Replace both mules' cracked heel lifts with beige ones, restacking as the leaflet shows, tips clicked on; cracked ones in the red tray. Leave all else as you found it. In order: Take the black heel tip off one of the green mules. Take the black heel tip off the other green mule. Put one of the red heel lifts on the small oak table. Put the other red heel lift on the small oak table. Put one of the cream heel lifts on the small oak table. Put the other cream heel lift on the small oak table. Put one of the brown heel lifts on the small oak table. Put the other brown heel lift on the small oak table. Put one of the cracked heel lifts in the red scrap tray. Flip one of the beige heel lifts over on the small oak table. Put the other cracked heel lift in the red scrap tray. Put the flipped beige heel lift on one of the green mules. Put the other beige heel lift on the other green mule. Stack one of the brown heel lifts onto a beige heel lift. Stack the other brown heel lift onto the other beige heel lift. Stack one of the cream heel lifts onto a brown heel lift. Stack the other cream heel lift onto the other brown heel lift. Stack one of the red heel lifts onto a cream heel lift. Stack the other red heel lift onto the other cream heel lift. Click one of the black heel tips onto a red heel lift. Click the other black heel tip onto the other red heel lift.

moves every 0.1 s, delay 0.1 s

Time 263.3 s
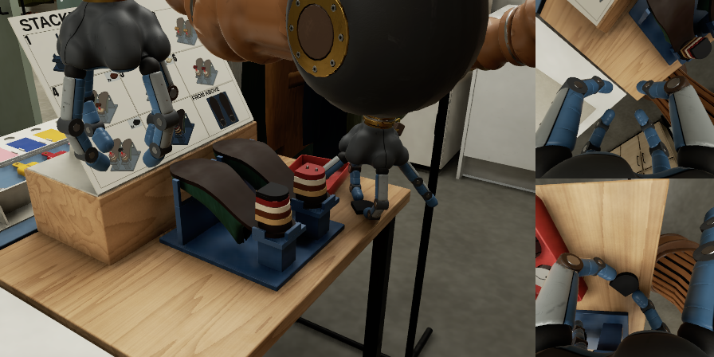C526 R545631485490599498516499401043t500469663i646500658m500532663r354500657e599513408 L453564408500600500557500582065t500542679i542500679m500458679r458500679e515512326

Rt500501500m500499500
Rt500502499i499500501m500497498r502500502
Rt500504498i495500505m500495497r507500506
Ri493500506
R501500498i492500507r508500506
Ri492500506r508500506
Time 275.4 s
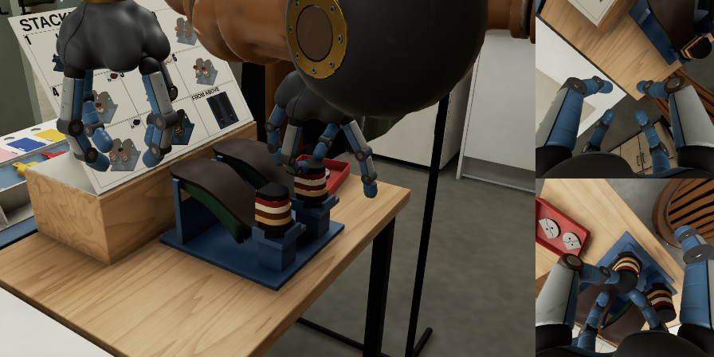C526 R516596461496599512441507419031t500474662i616500677m500526660r438500683e605511396 L453564408500600500557500582065t500542679i542500679m500458679r458500679e515512326

R501501499503500498500
R501501499
R501501499502500499500
hold
R501501499
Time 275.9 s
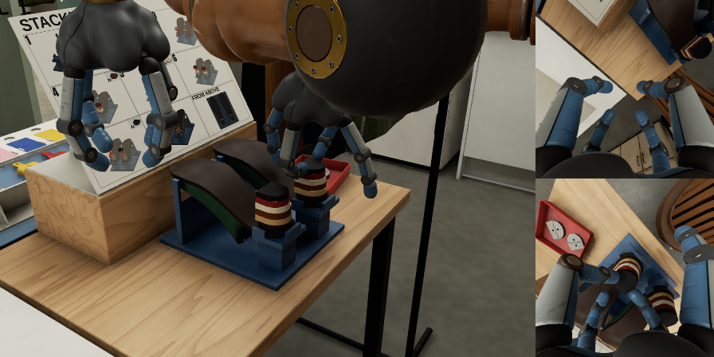C526 R516597461499599517442513420031t500474662i616500677m500526660r438500683e605511396 L453564408500600500557500582065t500542679i542500679m500458679r458500679e515512326

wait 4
Rt500506496m500492495r502500499
Rt500502499m500497499r501500500
Rt500500501m500501500r499500500
Rt500499503
Rt500498504m500502500
Rt500497506m500503500
Rt500490510i511500495m500508505r474500501
Rt500486512i516500491m500510509r453500496
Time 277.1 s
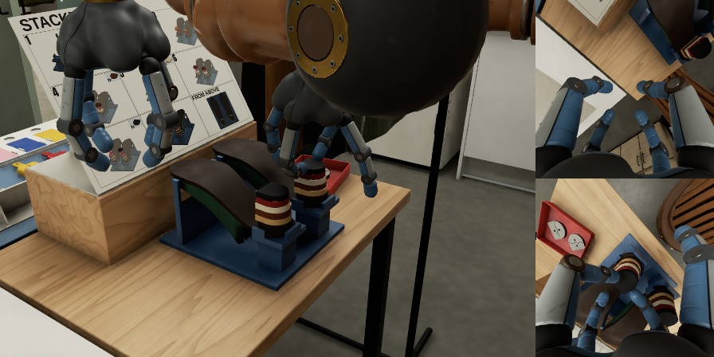C526 R516596461499598517442514420033t500475664i616500676m500528661r438500683e605511396 L453564408500600500557500582065t500542679i542500679m500458679r458500679e515512326

R501504499t500482512i515500491m500508507r453500493
Rt500479513i511500493
Rt500478512r486500495
R502505501t500478511r494500497
R502500502t500489504i503500498r491500496
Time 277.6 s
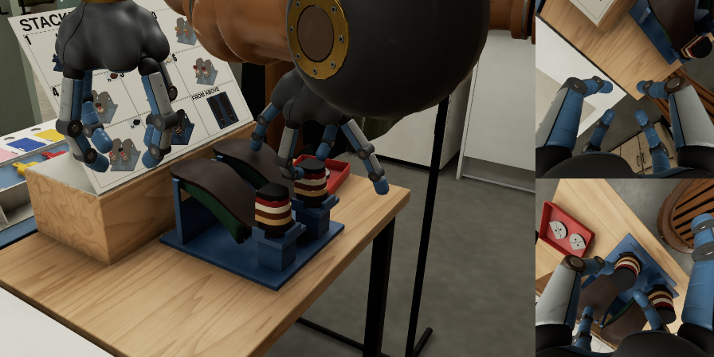C526 R516596460500598518442514420062t500456678i635500666m500537668r386500677e605511396 L453565407500600500557500582065t500542679i542500679m500458679r458500679e515512326

R501487501498500501500t500502498i506500496m500501501r485500492
R502482499496500500500t500509493i508500494r479500488
R503481498492500500500t500508493i507500495
R502483499489500500500t500506493i505500496r488500492
R501488500490500499500r491500493
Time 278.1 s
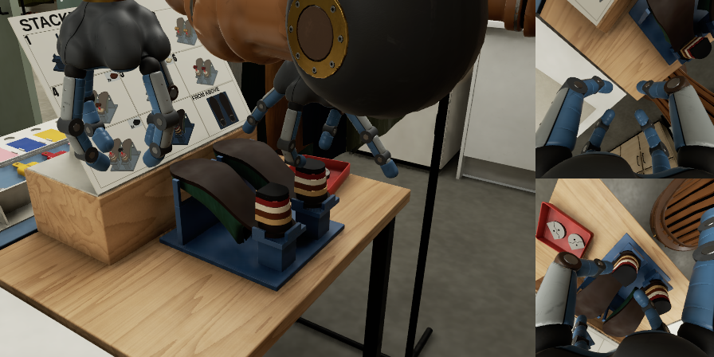C526 R516589460499600509442506419059t500460673i644500659m500538669r363500665e604511396 L453564408500600500557500582065t500542679i542500679m500458679r458500679e515512326

R501492501493500499500i501500499r493500494
Rr495500496
hold
R501499498
hold
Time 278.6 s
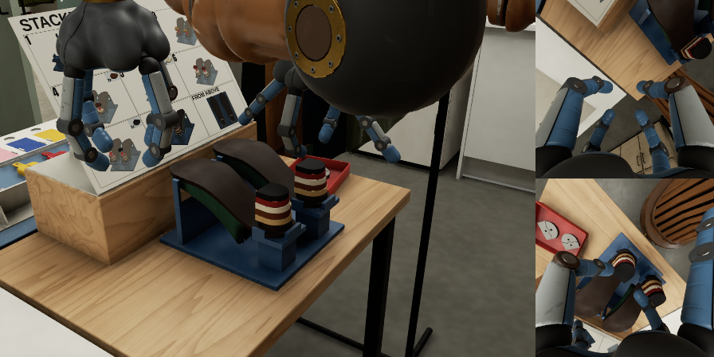C526 R516587461500600500442500419057t500462670i644500659m500538669r354500657e601512399 L453565408500600500557500582065t500542679i542500679m500458679r458500679e515512326

hold
hold
Rt500495503i500500499m500505503r502500502
Rt500482508i491500506m500522510r511500508
Rt500453513i482500513m500547513r524500516
Rt500444507i475500514m500555507r530500517
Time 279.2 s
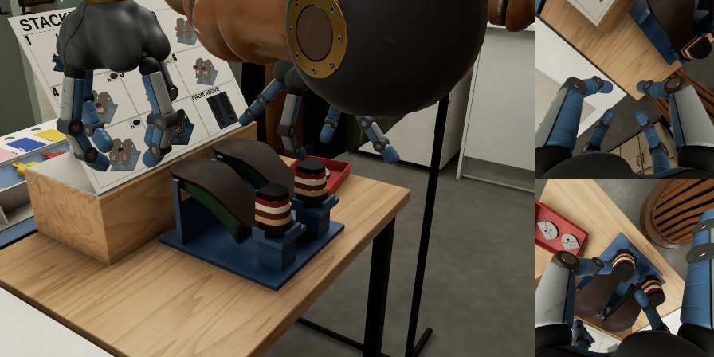C526 R516586460500600500442500419071t500455674i639500663m500545674r357500661e601512399 L453564408500600500557500582065t500542679i542500679m500458679r458500679e515512326

Rt500452499m500547499r525500512
Rt500475496m500528495
Rt500489498i494500501m500513497
Rt500496499
Rm500502500
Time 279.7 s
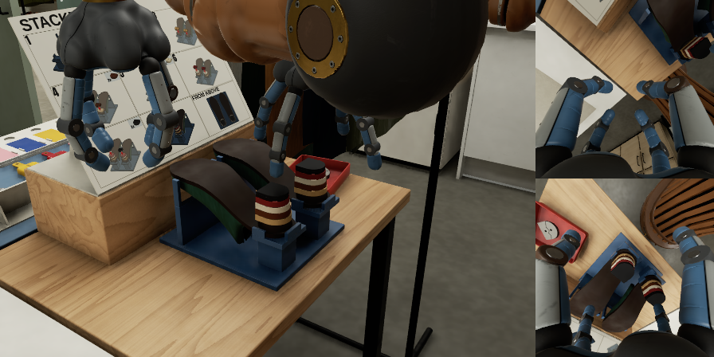C526 R517586460500600500442500419195t500391679i613500678m500608679r390500678e601512399 L453564408500600500557500582065t500542679i542500679m500458679r458500679e515512326

Rt500501500i499500500m500499500r502500501
Rt500511500i494500500m500493500r507500501
Rt500513500i488500500m500488500r513500500
Rt500510500i488500500m500489500
Rt500506500i489500500m500489500r510500500
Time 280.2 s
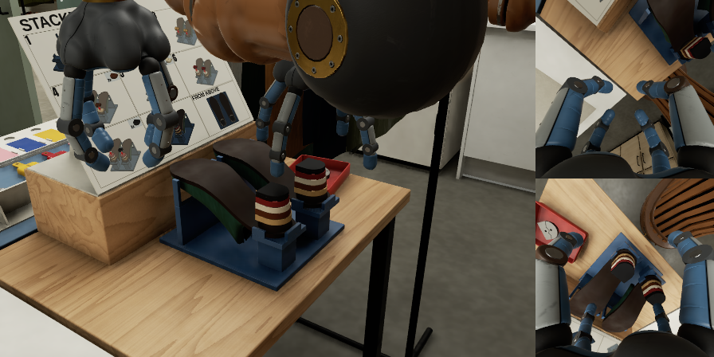C526 R517586460500600500442500419182t500400679i603500679m500602679r398500679e601512399 L453564408500600500557500582065t500542679i542500679m500458679r458500679e515512326

Rt500505500i489500500m500489500r512500500
Rt500505500i489500500m500489500r512500500
Rt500506500i489500500m500489500r511500500
Rt500507500i489500500m500489500r512500500
Rt500508500i488500500m500489500r512500500
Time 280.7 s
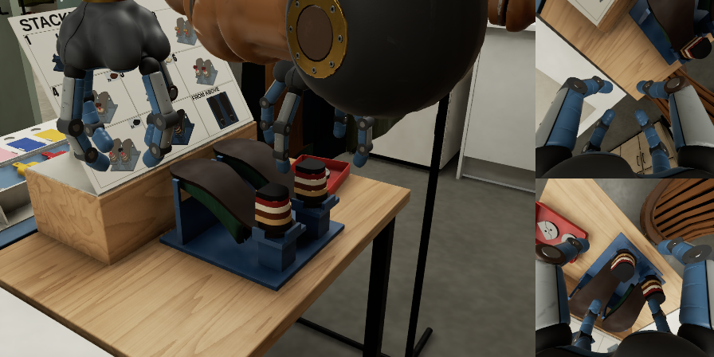C526 R517586460500600500442500419156t500409679i585500679m500585679r416500679e601512399 L453564408500600500557500582065t500542679i542500679m500458679r458500679e515512326

Rt500508500i488500500m500489500r512500500
Rt500509500i488500500m500488500r512500500
Rt500509500i488500500m500488500r512500500
Rt500509500i488500500m500488500r512500500
Rt500509500i488500500m500488500r512500500
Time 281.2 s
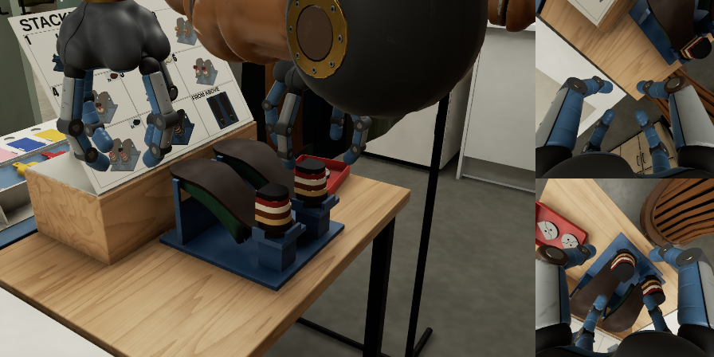C526 R517586460500600500442500419124t500423679i567500679m500567679r434500679e601512399 L453564408500600500557500582065t500542679i542500679m500458679r458500679e515512326

Rt500511500i488500500m500488500r512500500
Rt500512500i488500500m500487500r512500500
Rt500512500i487500500m500487500r512500500
Rt500513500i487500500m500487500r512500500
Rt500513500i494500500m500494500r506500500
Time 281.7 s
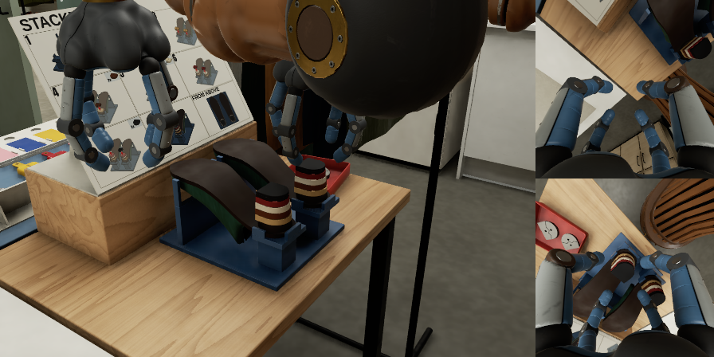C526 R517586460500600500442500419088t500440679i549500679m500549679r452500679e601512399 L453564408500600500557500582065t500542679i542500679m500458679r458500679e515512326

Rt500513500i494500500m500494500r505500500
Rt500506499i498500499m500498499
Rt500504498i490500497m500490497r510500497
Rt500504500i498500500m500498500r501500500
hold
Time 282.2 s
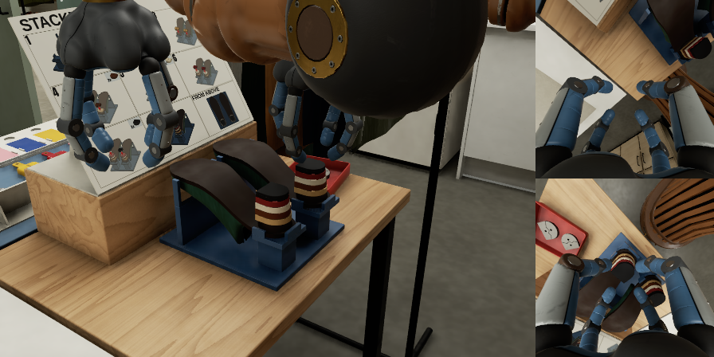C526 R517586460500600500442500419063t500456678i538500678m500538678r462500679e601512399 L453564408500600500557500582065t500542679i542500679m500458679r458500679e515512326

Rt500503501i503500501m500503501
Rt500503498i495500498m500495498r505500498
Rt500502500i501500500m500501500r499500500
hold
Rt500500501
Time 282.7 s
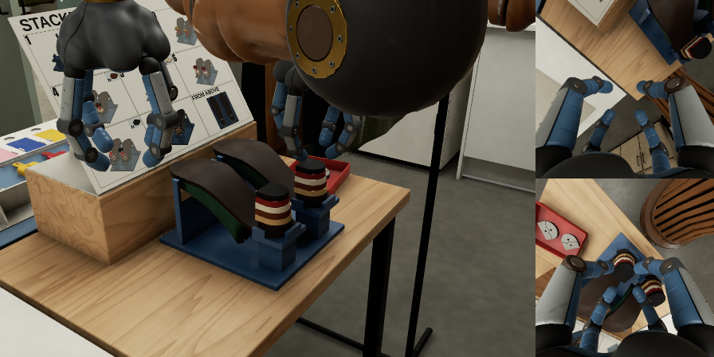C526 R517586460500600500442500419054t500461678i535500678m500535678r464500678e601512399 L453564408500600500557500582065t500542679i542500679m500458679r458500679e515512326

hold
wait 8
R501501499
R501503499
R501505499
R501505499
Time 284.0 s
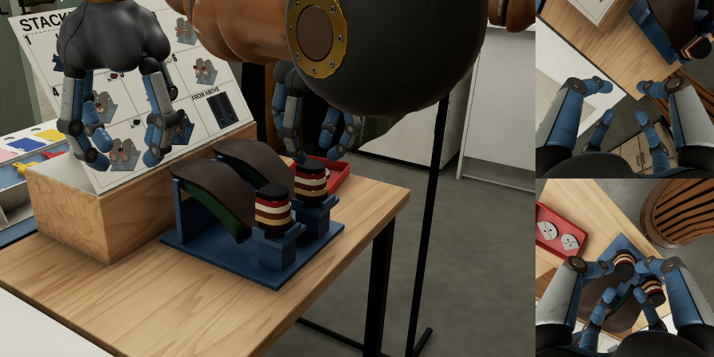C526 R517587460500600500442500419057t500461679i538500679m500538679r461500679e601512399 L453564408500600500557500582065t500542679i542500679m500458679r458500679e515512326

R501505499
R500505499
R500505500
R501505500500501500500
R501505499
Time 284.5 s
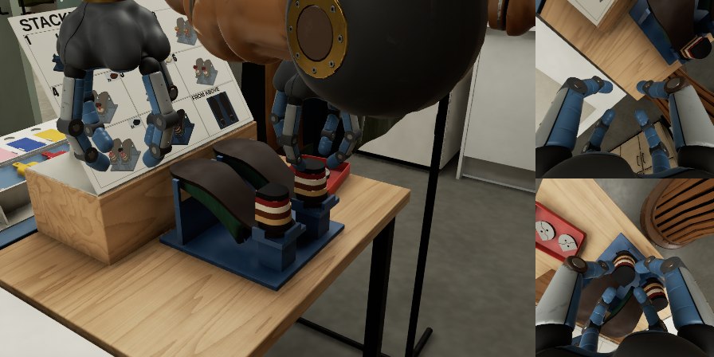C526 R516590461500600500442500419057t500461679i538500679m500538679r461500679e601512399 L453564408500600500557500582065t500542679i542500679m500458679r458500679e515512326

R501505499
R501505499
R500505499
R500504499
R501502499
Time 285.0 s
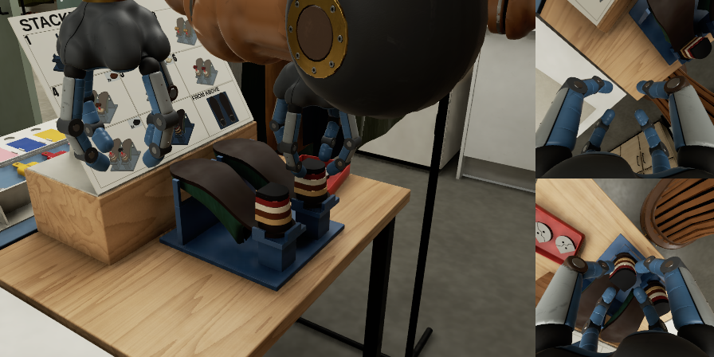C526 R517594461500600500441500419057t500461679i538500679m500538679r461500679e600512399 L453564408500600500557500582065t500542679i542500679m500458679r458500679e515512326

hold
hold
Rt500503500i498500500m500498500r503500500
Rt500505500i496500500m500495500r505500500
Rt500505500i496500500
Rt500505500i496500500m500495500r505500500
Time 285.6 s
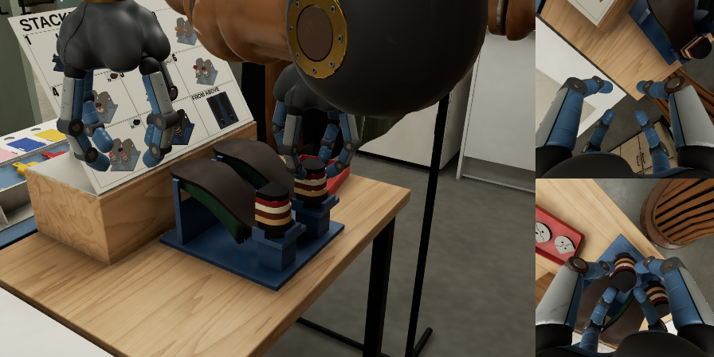C526 R517594461500600500441500419053t500464679i537500679m500537679r463500679e600512399 L453564408500600500557500582065t500542679i542500679m500458679r458500679e515512326

Rt500505500i495500500m500495500r505500500
Rt500505500m500495500r505500500
Rt500505500i495500500m500495500r505500500
Rt500500499i495500500m500499500r505500500
Rt500506497i492500496m500492496r508500496
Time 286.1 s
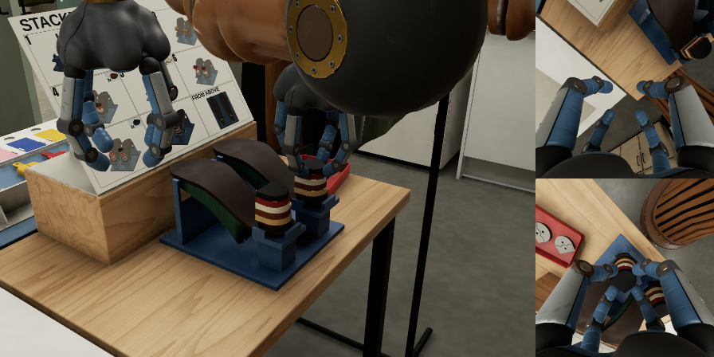C526 R517594461500600500441500419040t500471680i531500680m500531680r470500680e600512399 L453564408500600500557500582065t500542679i542500679m500458679r458500679e515512326

Rt500512493i484500491m500483491r517500491
Rt500517491i477500487m500476487r523500486
Rt500516492r523500488
Ri478500489m500478489
Rr522499489
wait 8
R501498498
hold
hold
R501499498
R501502499
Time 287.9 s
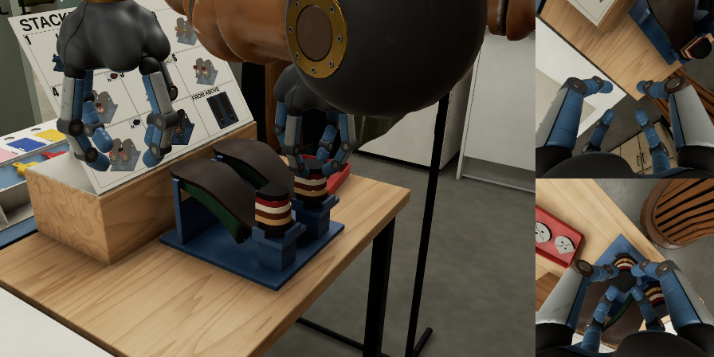C526 R517595461500600500441500419037t500472678i529500678m500529678r471500678e600512399 L453565408500600500557500582065t500542679i542500679m500458679r458500679e515512326

R501504499
R501505498
R501506498
R501505499
hold
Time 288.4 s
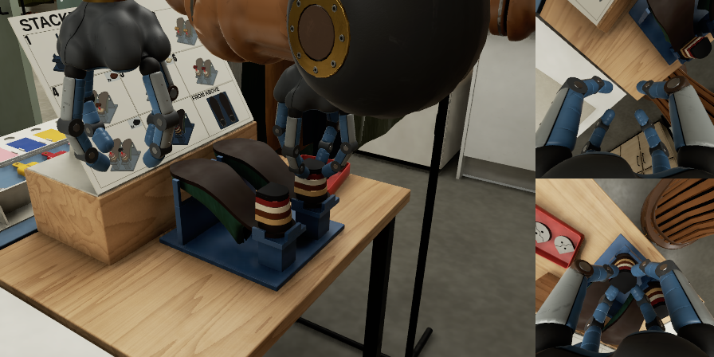C526 R517595461500600500441500419037t500472678i529500678m500529678r471500678e600512400 L453564408500600500557500582065t500542679i542500679m500458679r458500679e515512326

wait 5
R501501499
hold
hold
R501500498
R501498498
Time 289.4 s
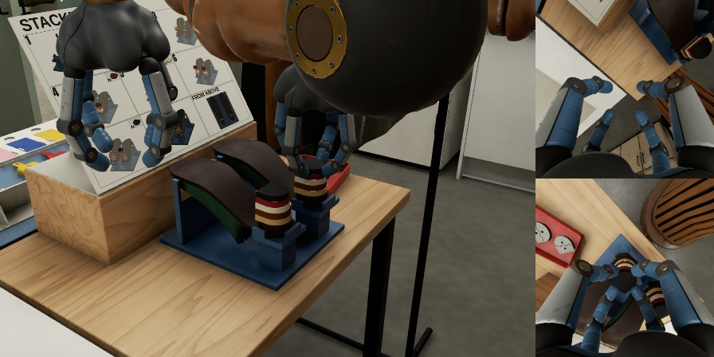C526 R517595461500600500441500419037t500472678i529500678m500529678r471500678e600512400 L453565408500600500557500582065t500542679i542500679m500458679r458500679e515512326

R501498499
R501498499t500515493m501478489r523500488
hold
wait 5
R501497498
R501496498
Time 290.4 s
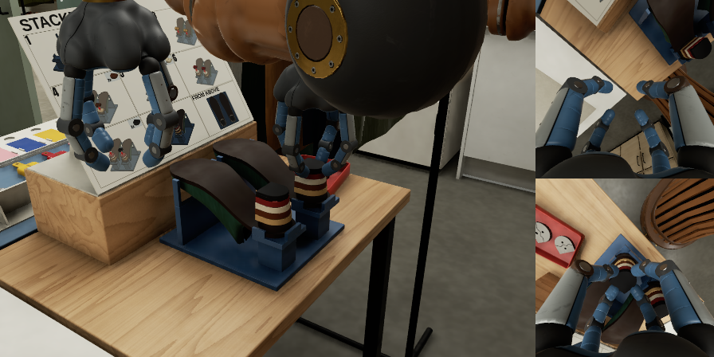C526 R517595461500600500441500419037t500472678i529500678m500529678r471500678e600512399 L453564408500600500557500582065t500542679i542500679m500458679r458500679e515512326

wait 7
R501498498t500508496i489500495m500489495r512500494
R501499498t500499500i499500500m500499500r501500500
Ri501500500m500501500r499500500
Rt500499500i502500500m500501500r499500500
Rt500499499i502500499m500502499r499500499
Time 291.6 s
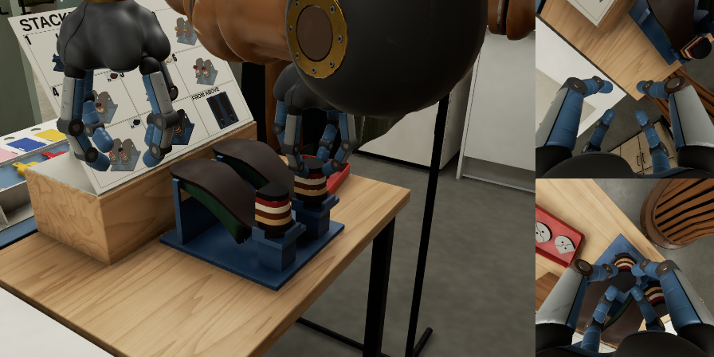C526 R517594461500600500441500419040t500470679i530500679m500530679r469500679e601512399 L453564408500600500557500582065t500542679i542500679m500458679r458500679e515512326

Rt500498499i502500499m500502499r498500499
R501496499t500491500i508500500m500508500r491500499
R500492499t500486501i513500501m500513501r487500500
R500486499t500489501i511500501
R501480500
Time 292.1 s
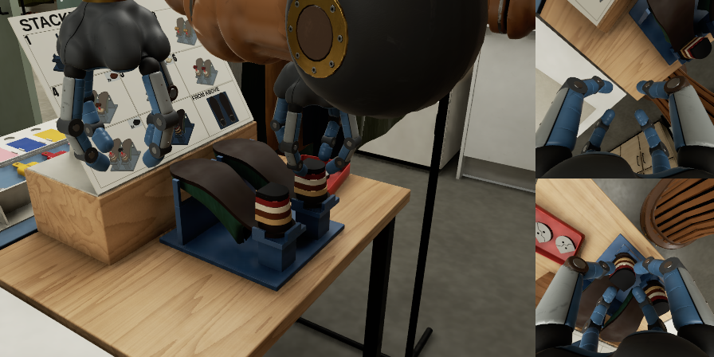C526 R517593460500600500441500419057t500461679i538500678m500538678r461500678e601512399 L453565408500600500557500582065t500542679i542500679m500458679r458500679e515512326

R502477500r498500500
R503476502
R508478509
R513481515
R519482523
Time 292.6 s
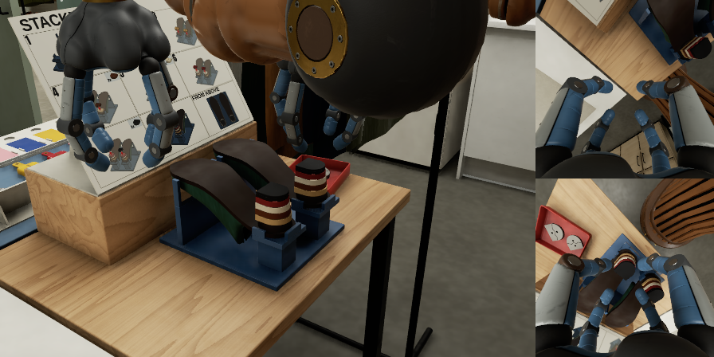C526 R518581463500600500441500419069t500455679i545500679m499544679r455500679e601512399 L453564408500600500557500582065t500542679i542500679m500458679r458500679e515512326

R525481530
R527480531
R527480531
R525481529
R522483525
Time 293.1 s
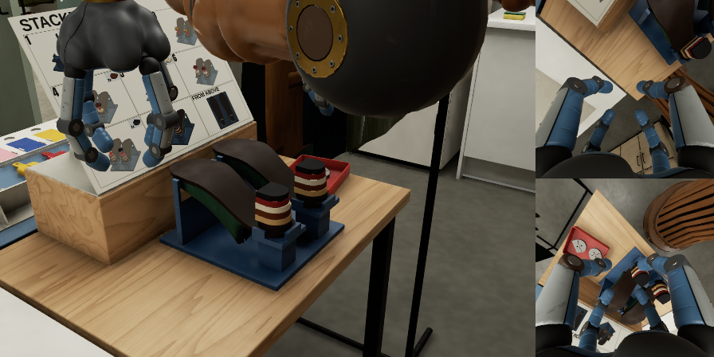C526 R531570479500600500441500419069t500455679i545500679m499544679r455500679e600513401 L453564408500600500557500582065t500542679i542500679m500458679r458500679e515512326

R518486520
R514489516
R510493510
R506495505
R503497502
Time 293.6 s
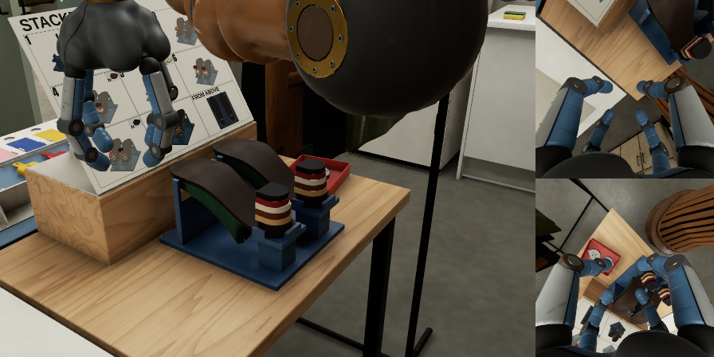C526 R540564490500600500441500419069t500455679i545500679m499544679r455500679e597513404 L453565408500600500557500582065t500542679i542500679m500458679r458500679e515512326

hold
hold
hold
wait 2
R501500498
hold
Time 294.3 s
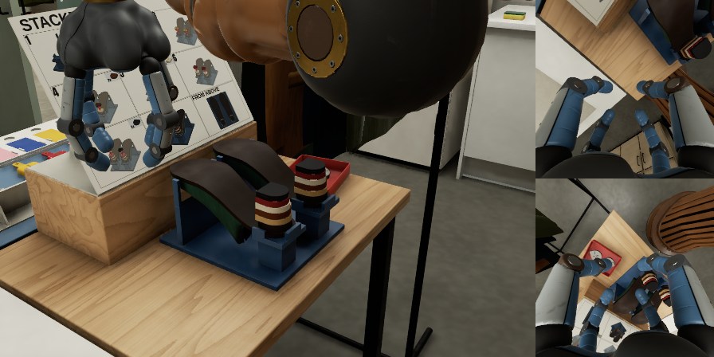C526 R541563491500600500441500419069t500455679i545500679m499544679r455500679e597513405 L453565408500600500557500582065t500542679i542500679m500458679r458500679e515512326

R500500498
hold
hold
hold
hold
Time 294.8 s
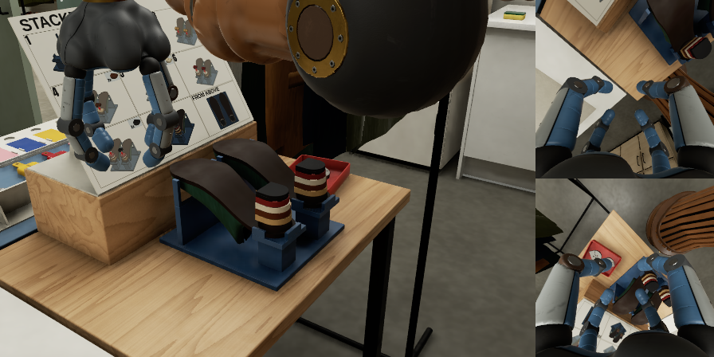C526 R541563490500600500441500419069t500455679i545500679m499544679r455500679e597513405 L453564408500600500557500582065t500542679i542500679m500458679r458500679e515512326

hold
hold
hold
